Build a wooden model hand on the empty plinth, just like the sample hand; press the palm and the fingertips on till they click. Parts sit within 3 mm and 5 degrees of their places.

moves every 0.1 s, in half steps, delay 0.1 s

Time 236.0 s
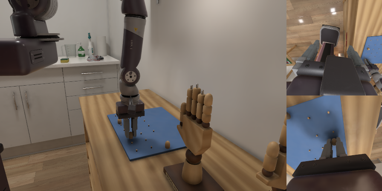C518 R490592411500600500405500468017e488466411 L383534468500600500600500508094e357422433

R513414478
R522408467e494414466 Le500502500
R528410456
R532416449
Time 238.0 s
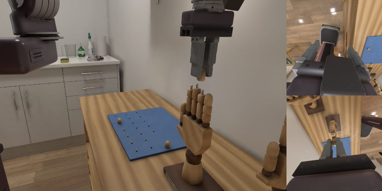C518 R534524356499600500405500468017e479428377 L383534468500600500600500508094e357423432

hold
hold
hold
R497500501
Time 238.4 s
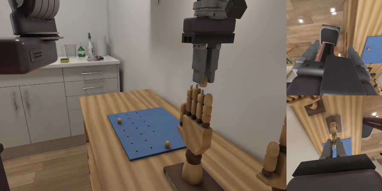C518 R534526355500600500405500468017e481430376 L383534468500600500600500508094e357423432

R498504499
R497508501
R497508501
R497506501
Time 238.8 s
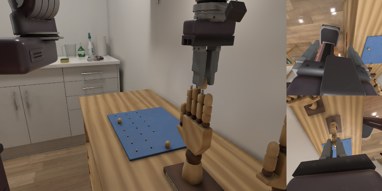C518 R534528355500600500405500468017e481431376 L383534468500600500600500508094e357423432

R497502501
R496502502
hold
R497502501
R497504501
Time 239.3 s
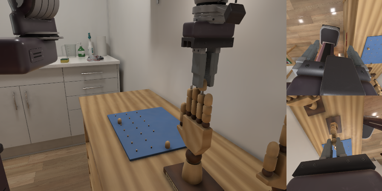C518 R534529355500600500405500468017e481431376 L383534468500600500600500508094e357423432

R498504499
hold
R496500502
hold
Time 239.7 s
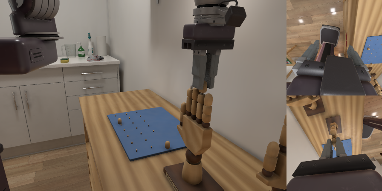C518 R535530355500600500405500468017e482432376 L383534468500600500600500508094e357423432

R495500504
R495502504
R496506502
R496510502
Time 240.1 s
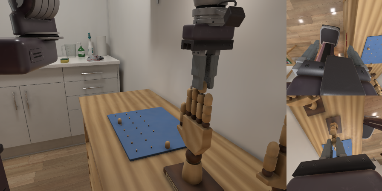C518 R534530355501600500405500468017e482432376 L383534468500600500600500508094e357423432

R496508502
R496506502
R496508502
R496498502
hold
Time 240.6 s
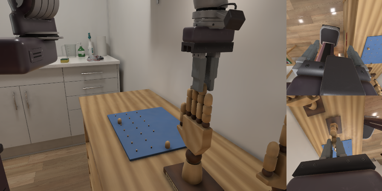C518 R535531355501600500405500468017e482433376 L383534468500600500600500508094e357423432

hold
hold
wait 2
R495496504
hold
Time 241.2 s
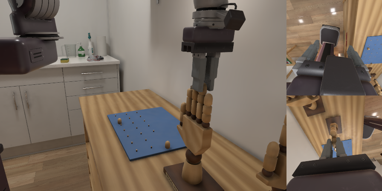C518 R534531355500600500405500468017e482433376 L383534468500600500600500508094e357423432

R496496502
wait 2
R496496502502500501515
R496492502502500501509
R497480501
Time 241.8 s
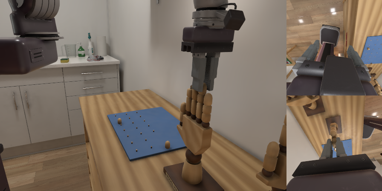C518 R534531355500600500405500468024e482432376 L383534468500600500600500508094e357423432

R498470503
R490480524
R483498548
R474516571
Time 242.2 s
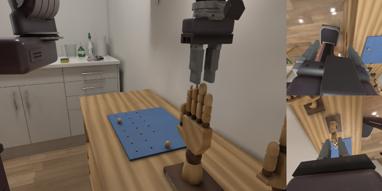C518 R534527357500600501405500468026e480430377 L383534468500600500600500508094e357423432

R465526586
R460532590
R456536590500500500504
R454538586
